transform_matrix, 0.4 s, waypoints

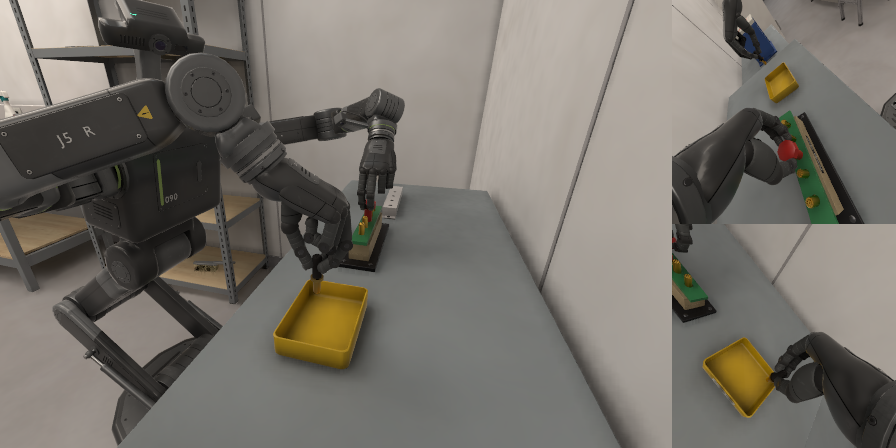R 572 -231 144, 0 -1 -100, 90 43 -1, 4, tips 14 36 124, 23 56 125, 6 55 125, -10 43 56, -22 42 51. L 548 105 111, 0 0 -100, -15 99 0, 27, tips 16 -26 124, 25 -68 125, 6 -68 125, -10 -43 56, -22 -42 51. Base. Camera 726 -554 351, -33 85 -40, 93 36 0
right matrix: -0.433 0.902 -0.004 0.572 0.902 0.433 -0.006 -0.231 -0.003 -0.006 -1.000 0.144; gripper: 0.004; thumb: 0.014 0.036 0.124; index: 0.023 0.056 0.125; middle: 0.006 0.055 0.125; ring: -0.010 0.043 0.056; little: -0.022 0.042 0.051
left matrix: -0.989 -0.149 -0.002 0.548 -0.149 0.989 0.004 0.105 0.001 0.004 -1.000 0.111; gripper: 0.027; thumb: 0.016 -0.026 0.124; index: 0.025 -0.068 0.125; middle: 0.006 -0.068 0.125; ring: -0.010 -0.043 0.056; little: -0.022 -0.042 0.051
base: 0.000 0.000 0.000

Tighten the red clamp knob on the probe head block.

right matrix: -0.433 0.902 -0.004 0.572 0.902 0.433 -0.004 -0.231 -0.002 -0.006 -1.000 0.144; gripper: 0.000; thumb: 0.015 0.046 0.121; index: 0.022 0.050 0.122; middle: 0.005 0.049 0.123; little: -0.021 0.041 0.052
left matrix: -0.966 0.258 0.001 0.549 0.258 0.966 -0.007 0.103 -0.003 -0.006 -1.000 0.111; gripper: 0.028; thumb: 0.016 -0.025 0.124; index: 0.024 -0.069 0.125; middle: 0.006 -0.070 0.125; ring: -0.011 -0.043 0.056; little: -0.021 -0.041 0.052
